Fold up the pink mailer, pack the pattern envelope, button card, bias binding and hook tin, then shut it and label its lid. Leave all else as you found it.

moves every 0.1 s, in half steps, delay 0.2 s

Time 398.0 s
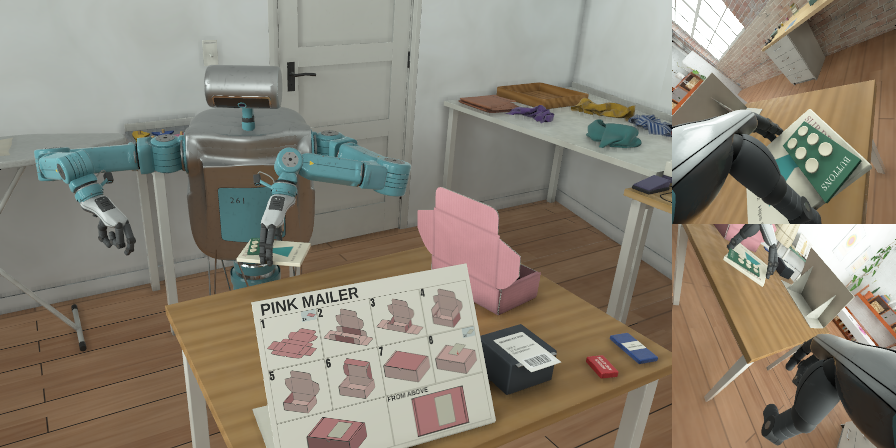C524 R367662581500600500581500441038t516510614i515582614m506544574e305630650 L460665590499600498518502598096t515518621i522392623m504392624e536630632

B476548474
B475550473
B474553471
B472556470
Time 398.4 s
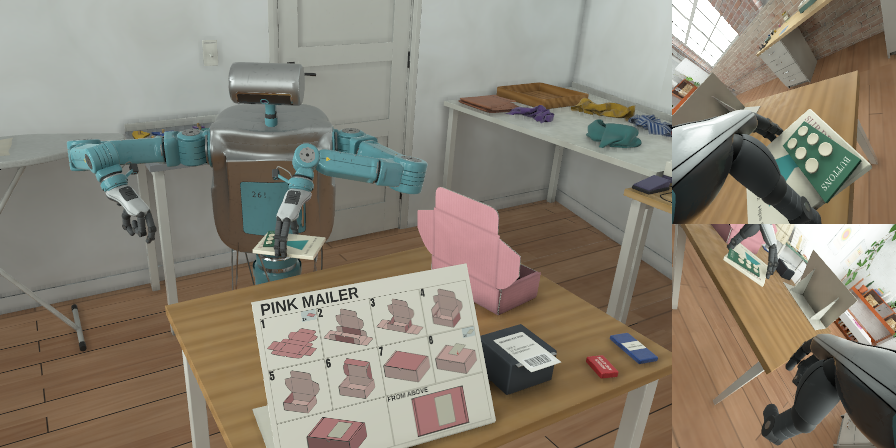C524 R376661599500600500576500435038t516510614i515582614m506544574e319630672 L469665601499600498525502597096t515518621i522392623m504392624e548630636

Lt501487504i499510503 B471558469
B470560468
B469562467
B469563466
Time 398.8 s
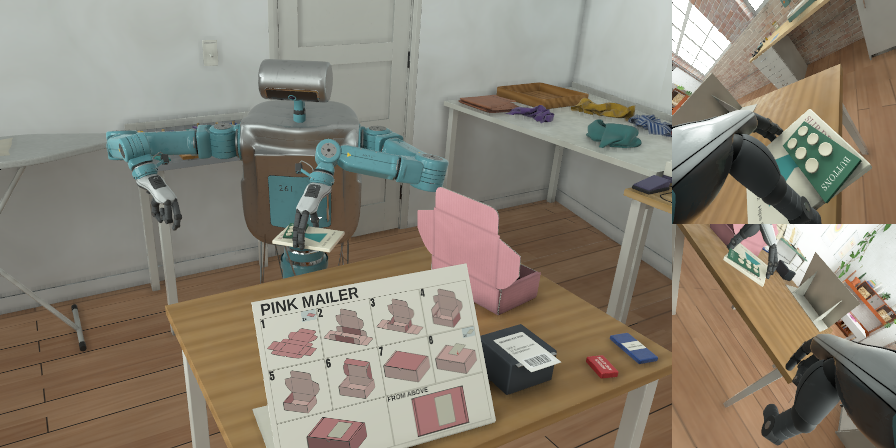C524 R388661620500600500570500428038t516510614i515582614m506544574e338630698 L481665613499600498534502594096t515518621i522392623m504392624e563630641

B469564466
B468565466
B468565465
B468565465
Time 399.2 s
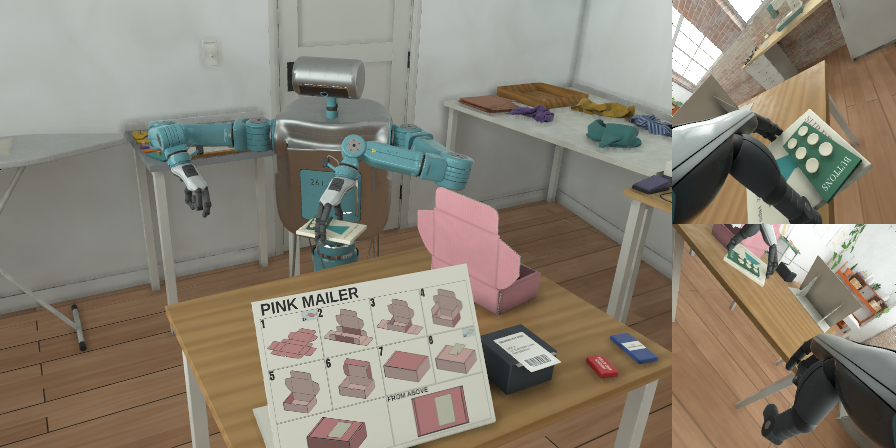C524 R405661642500600500562500421038t516510614i515582614m506544574e363630725 L497665626498600499544502590096t516518621i521393623m504392624e581630645

B468564466
B468564466
B469563466
B469562467
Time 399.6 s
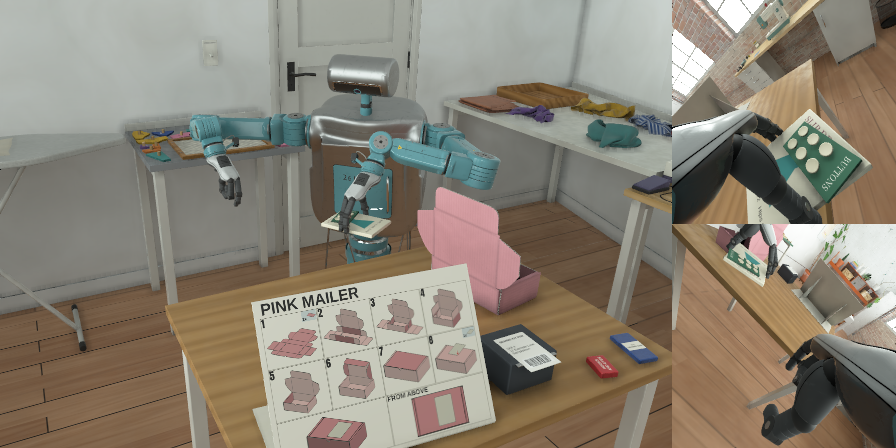C524 R424661663500600500553500415038t516510614i515582614m506544574e392630750 L514665637498600499553502585096t516518621i521393623m504393624e599630647

B470561468
B471559468
B472557469
B473555471
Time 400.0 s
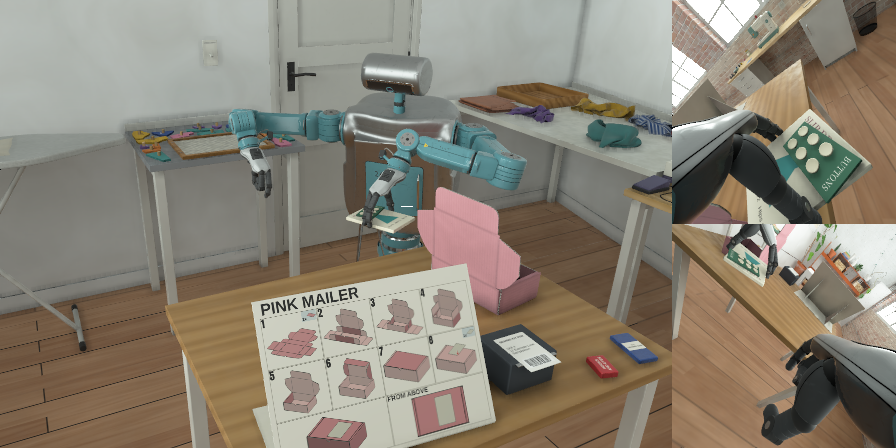C524 R445661681500600500544500410038t516510614i515582614m506544574e422630771 L531665646498600499562502579096t516518621i521393623m504393624e617630647

B474552472
B475549474
B476546475
B478542477
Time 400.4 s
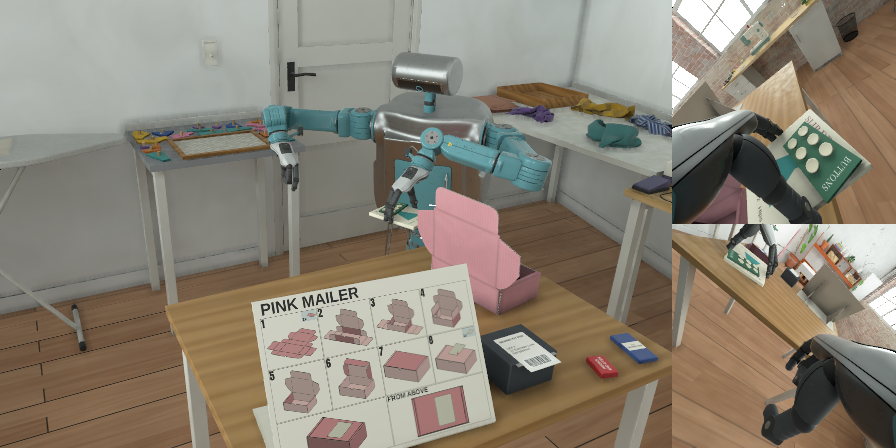C524 R465661695500600500535500406038t516510614i515582614m506544574e450630787 L547665652498600499569502573096t516518621i521393623m504393624e633630645

B480539479
B482536481
Lt499486504i500509503m500505501 B484532483
B486528485
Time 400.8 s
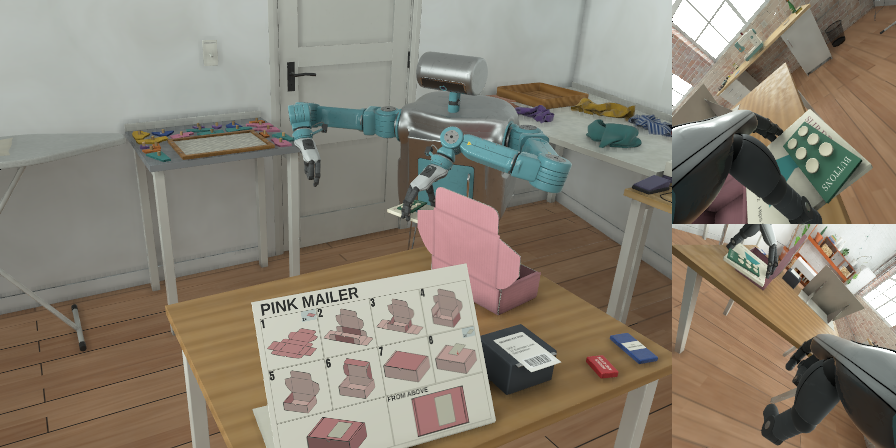C524 R481661705500600500528500404038t516510614i515582614m506544574e473630797 L560665656498600499574502567096t516519621i521393623m504393624e645630643

B488524487
B490519489
B492515492
B494511494
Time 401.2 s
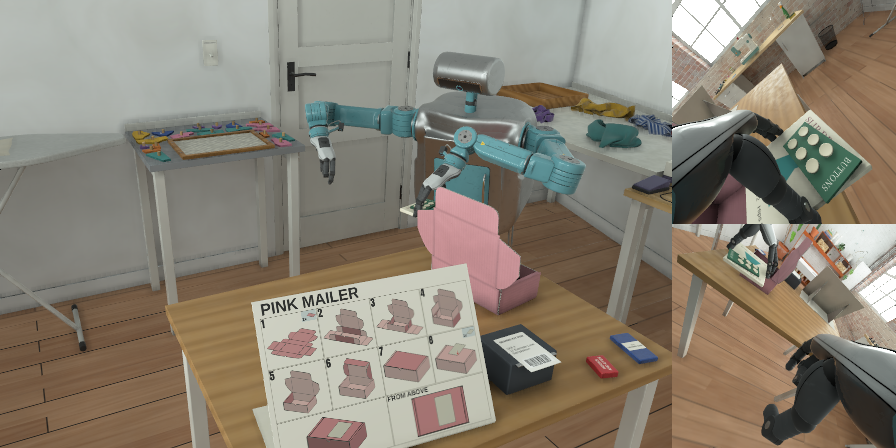C524 R492661711500600500524500403038t516510614i515582614m506544574e488630803 L569665658498600499577502564096t515518621i522392623m504392624e654630641

B496506496
B499503498
B500505498
B501512495
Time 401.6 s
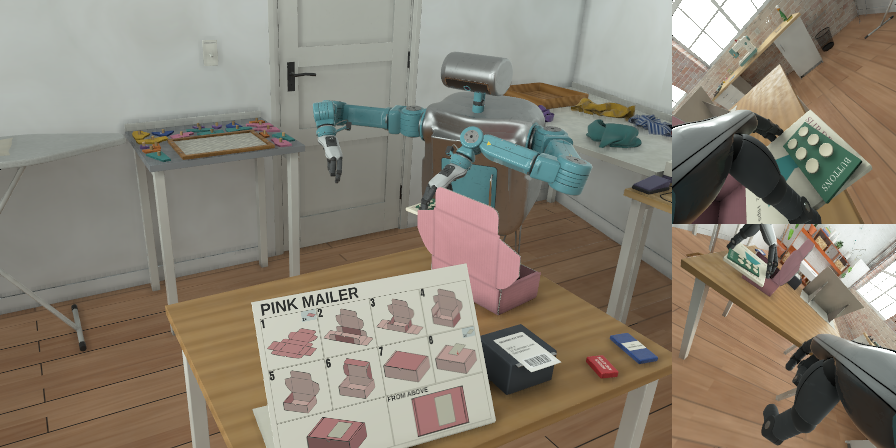C524 R497661713500600500522500402038t516510614i515582614m506544574e495630806 L572665659498600500578502562096t515518621i522392623m504392624e657630640

B503521491
B504530487
B505538484
B506545481
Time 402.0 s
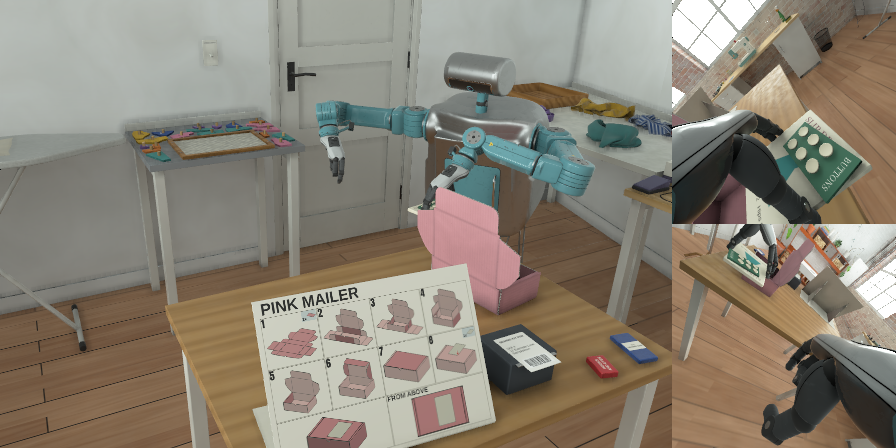C524 R500661713500600500520500402038t516510614i515582614m506544574e499630805 L574665657498600499579502561096t515518621i522392623m504392624e658630637

B506550478
B507555475
B508560473
B509563472
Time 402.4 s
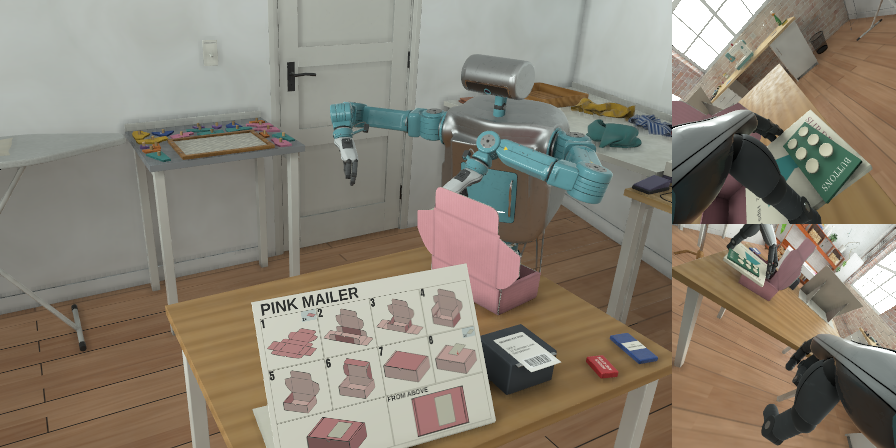C524 R511661708500600500514500401038t516510614i515582614m506544574e516630800 L582665648498600500583502556096t515518621i522392623m504392624e665630623

B510565471
B510567470
B509568470
B509567471
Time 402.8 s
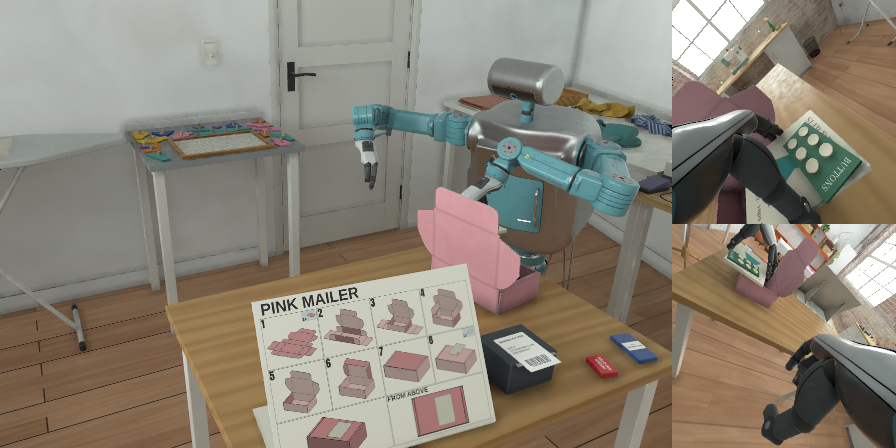C524 R527661700500600500506500400038t516510614i515582614m506544574e540630791 L593665634498600500587502549096t515518621i522392623m504392624e673630602

Lt501487504m500506502 B509565471
B509562472
B509559474
B508554476
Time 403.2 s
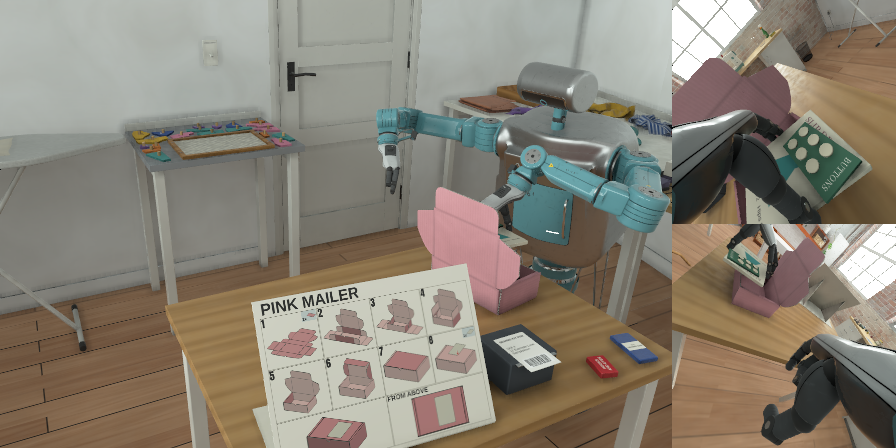C524 R543661689500600500496500400038t516510614i515582614m506544574e564630779 L603665618498600500591502540096t515518621i522392623m504392625e679630578

B506549478
B505542481
B505535484
B504528488
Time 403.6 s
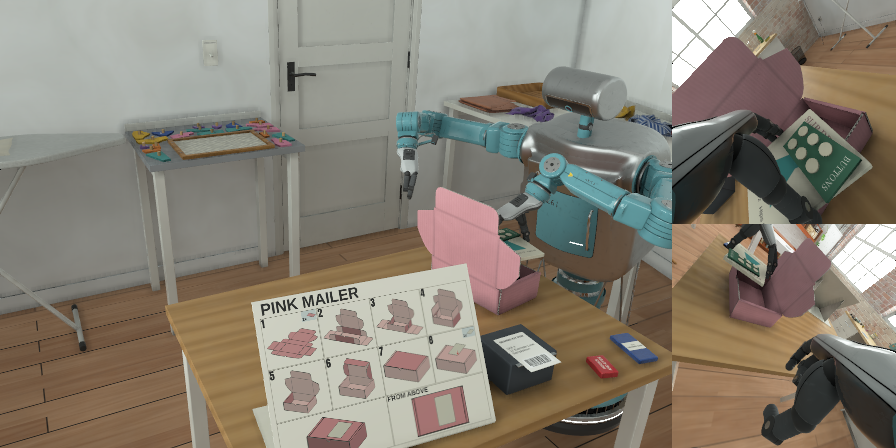C524 R555661680500600500489500401038t516510614i515582614m506544574e584630768 L609665604498600500594502533096t516518621i522393623m504393625e683630559

B502520492
B501511495
hold
hold
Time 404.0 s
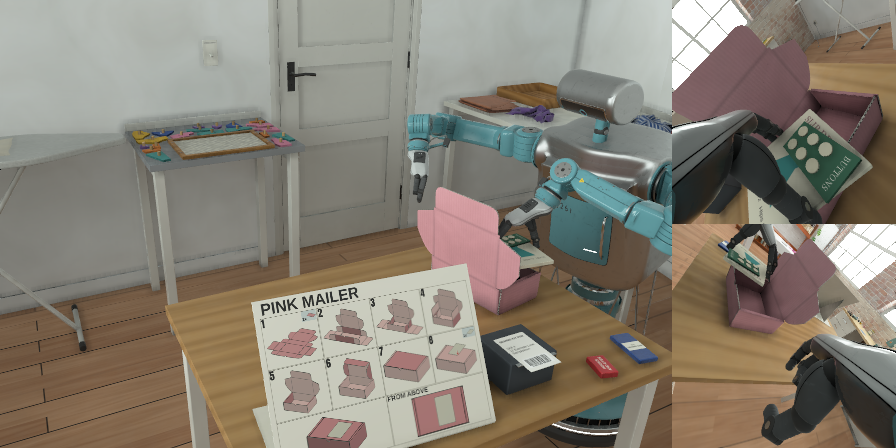C524 R562661674500600500485500401038t516510614i515582614m506544574e593630761 L612665596498600500596502530096t516518621i522393623m504393625e684630548

hold
hold
hold
hold
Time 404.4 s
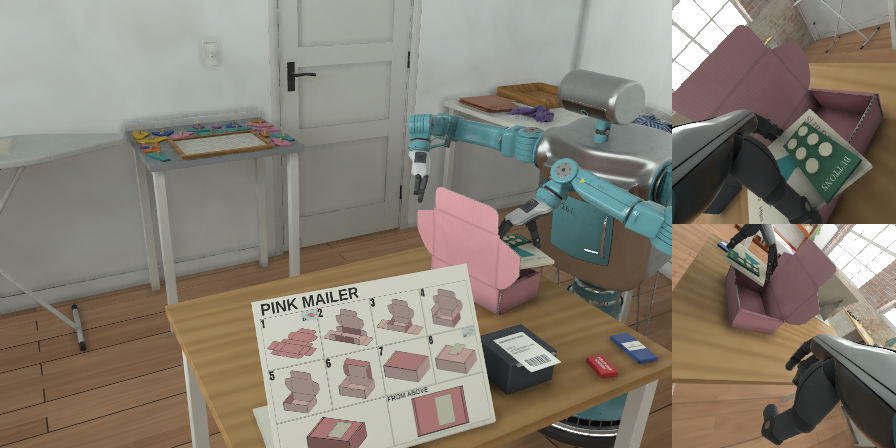C524 R562661675500600500485500401038t516510614i515582614m506544574e594630761 L612665596498600500596502529096t516518621i522393623m504393625e684630548

L482502505500490500500
L465506512500480500500
L453508515498474500500
L449508515498470500500
L447512515498470500500
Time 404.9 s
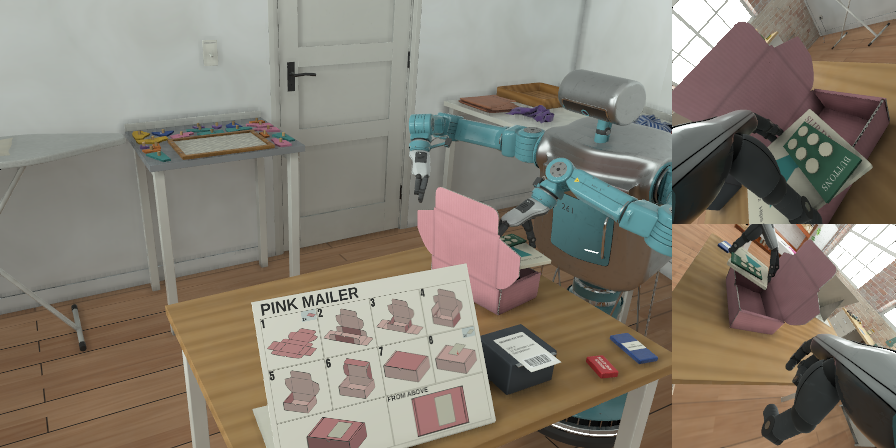C524 R562661674500600500484500401038t516510614i515582614m506544574e594630761 L609666597498600500593502536096t516518621i522393623m504393625e680630550

L449518517500472500500
L463526512500478500500
L478532505500488500500
L492522501t499486504m500505500
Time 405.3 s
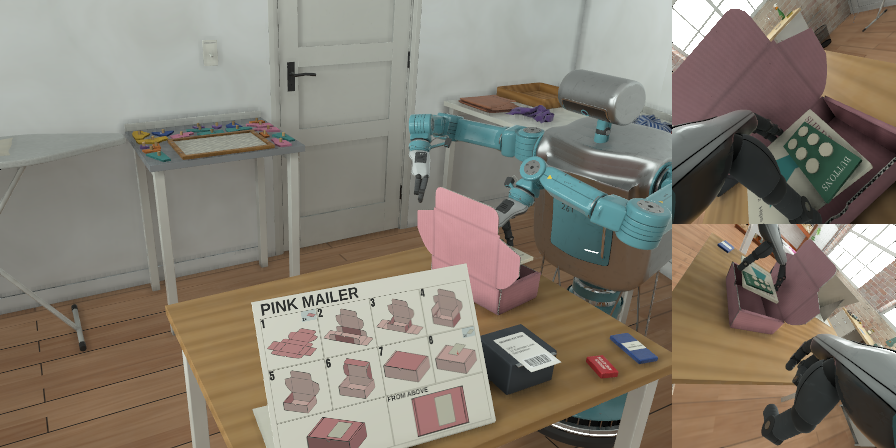C524 R562661674500600500484500401038t516510614i515582614m506544574e594630761 L598668601499600499583502555096t516518621i522393623m504393625e668631560

hold
L500500500
hold
L500502500
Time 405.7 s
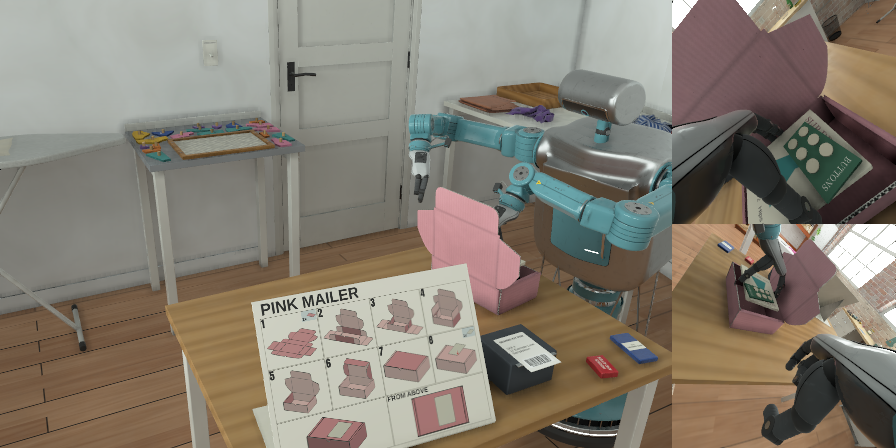C524 R562661674500600500485500401038t516510614i515582614m506544574e594630761 L595673601499600499580501559096t515518621i522393623m504392625e665633563

L500514498
L500530498e502510500
L498538498e502514500
L500540500e500518500
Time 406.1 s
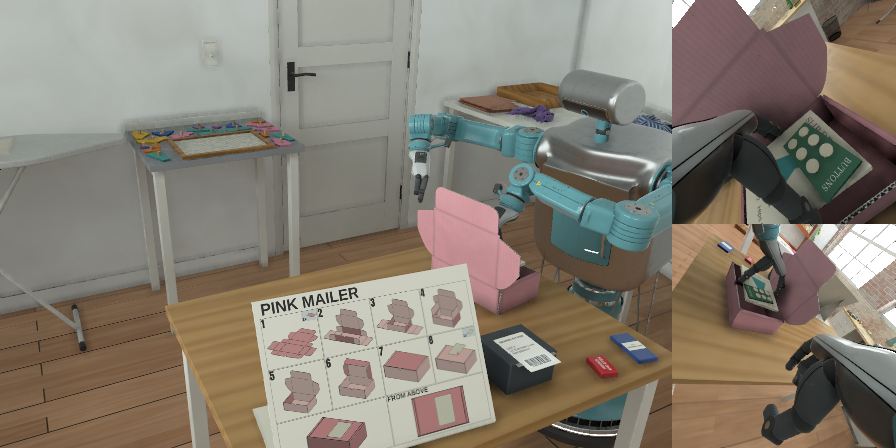C524 R562661674500600500485500401038t516510614i515582614m506544574e594630761 L595674601499600499580502559096t515518621i522393623m504392625e665634563

L502544502
L502544502
L502542502
L500538500
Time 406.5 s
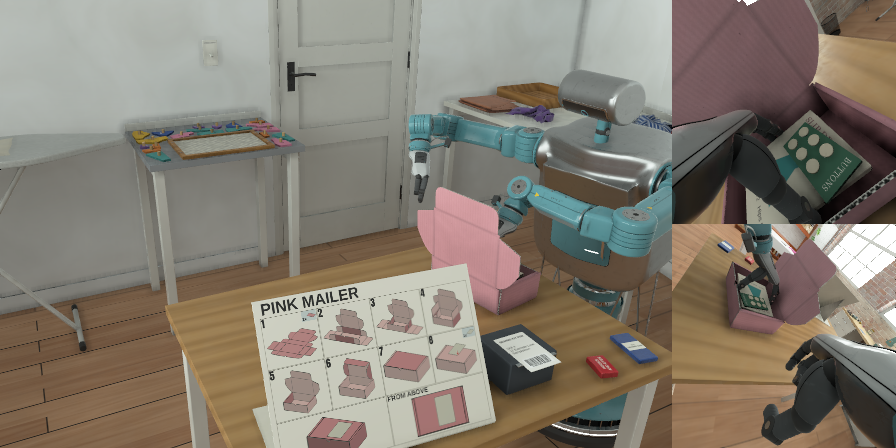C524 R562662674500600500485500401038t516510614i515582614m506544574e594630761 L595683601499600499580501559096t515518621i522393623m504392625e666638562

L502530500
L502520500
L500512502
L500510502
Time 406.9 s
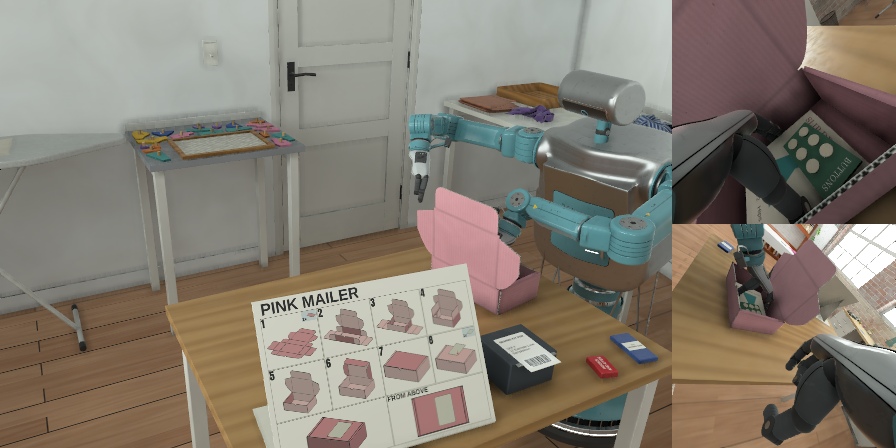C524 R562661674500600500485500401038t516510614i515582614m506544574e594630761 L595691601499600499580502559096t515518621i522393623m504392625e666642563

hold
hold
L500504500t500490503i500507502m500504501
Lt500497501i500502501m500501500
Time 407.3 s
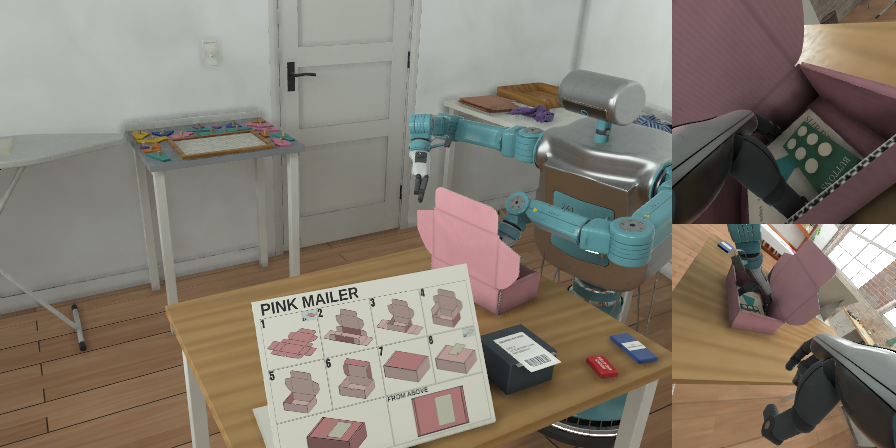C524 R562661674500600500485500401038t516510614i515582614m506544574e594630761 L595693602498600499580502559096t515518621i521392623m504392625e667643563

Lt500501500i500499500m500499500
Lt500502499i500499499m500499499
Lt500503498i500497498m500498498
Lt500505497i500495497m500497498
Lt500506496i500494496m500493496
Lt500505497i500493496m500491496
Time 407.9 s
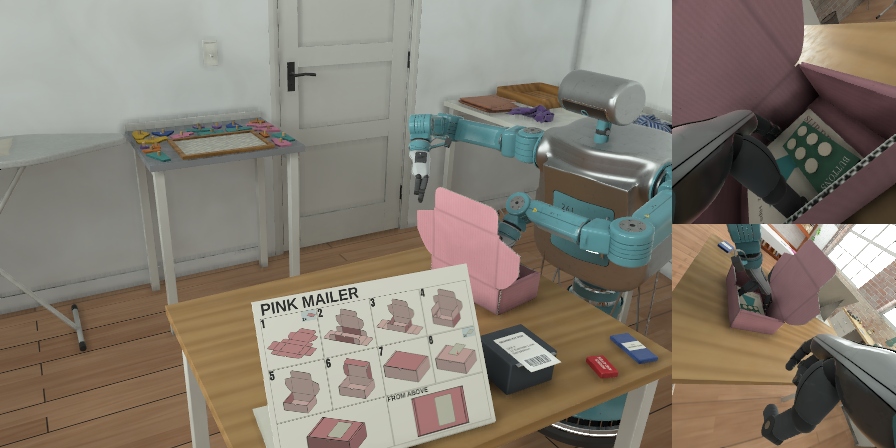C524 R562661674500600500485500401038t516510614i515582614m506544574e594630761 L595693602498600499580502559096t515518620i521391623m504392624e667643563

Li500493494m501491495
Lt500506497i500494496m501490496
Lt499507496i500497497m501490495
Lt501507497i500503502m500493498
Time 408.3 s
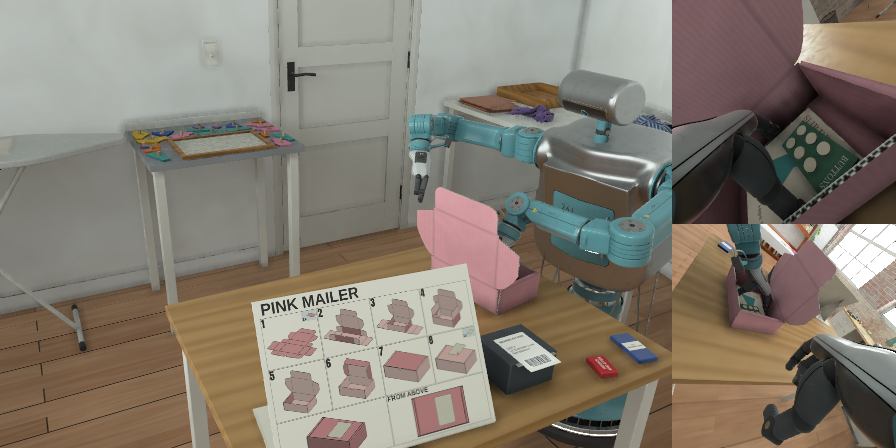C524 R562661674500600500485500401038t516510614i515582614m506544574e594630761 L595693602499600499580502559096t515517620i521386621m504391623e666644563

L500498500t501504498i500507503m499498499
L500486498t502500500i500509504m499501501
L498472498t501498501i500508503m499502501
L496454498i500504502m500501500e496470500
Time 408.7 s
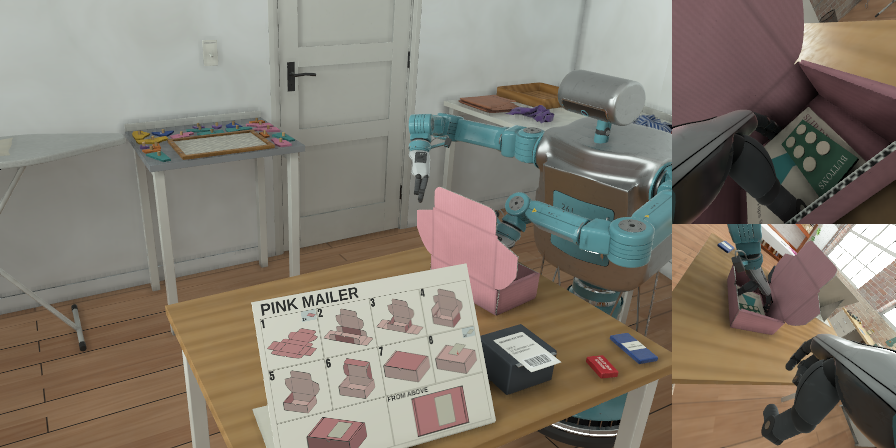C524 R562661674500600500485500401038t516510614i515582614m506544574e594630761 L595693602499600499580501559096t514516620i521387620m505389622e666644563

L498438500t500499500i500501500m500499499e494462500
L500426500t500502499i500500499m500499499e494458500
L500428500t499506497i500498499m500498499e496462500
L500454500t499506497e496474502
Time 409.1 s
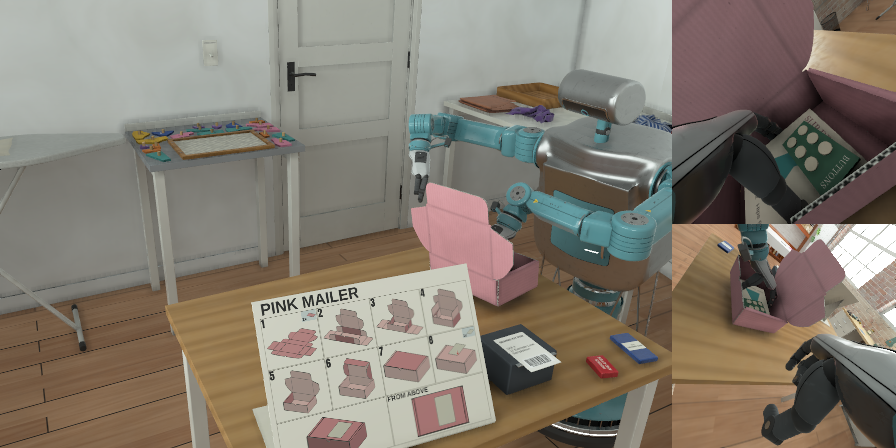C524 R562661674500600500484500401038t516510614i515582614m506544574e594630761 L595684601499600499580502559096t516516620i521390621m504389622e666638563

Lt500503499i500497499m500497499
Lt501499501
Lt500497502
L500498500t500498501
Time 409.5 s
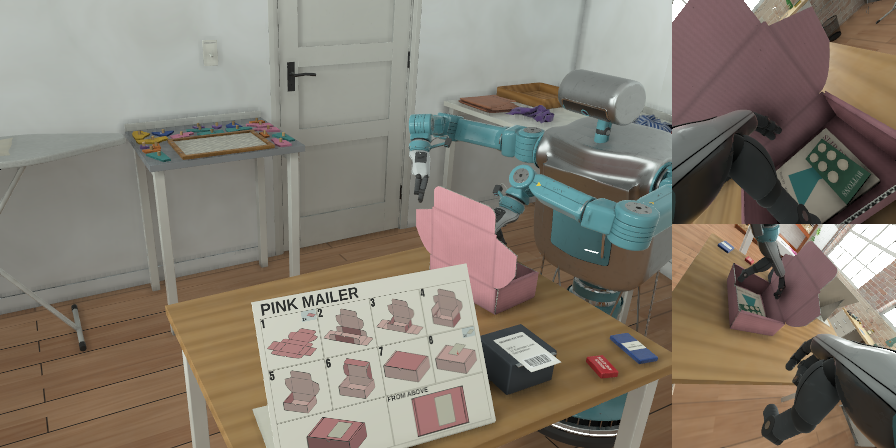C524 R562661674500600500484500401038t516510614i515582614m506544574e594630761 L595674601499600499581502559096t515522617i521388620m504387621e665633563

L504486502
L512474505
L534466500500502500500
L555466488500504500500
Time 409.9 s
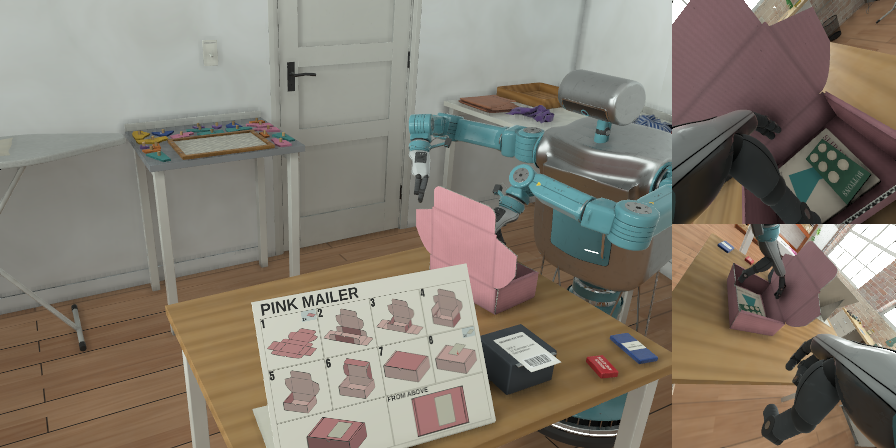C524 R562661674500600500485500401038t516510614i515582614m506544574e594630761 L595673601499600499581501559096t515520619i521387620m504386621e665632562

L570476461500508500500
L574490435500510498500
L575500423500512498500e600502433
L575502419500512498500e610500439
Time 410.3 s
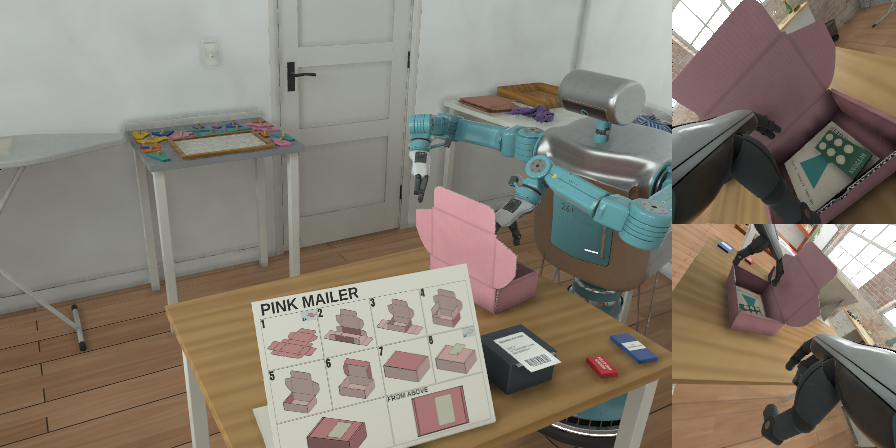C524 R562661674500600500485500401038t516510614i515582614m506544574e594630761 L606667598498600499582502557096t515520619i521387620m504386621e672630556

L575502419500512498500e617504448
L573502419500512498500e622506458
L573502421502512498500e626504470
L573502419502512498500
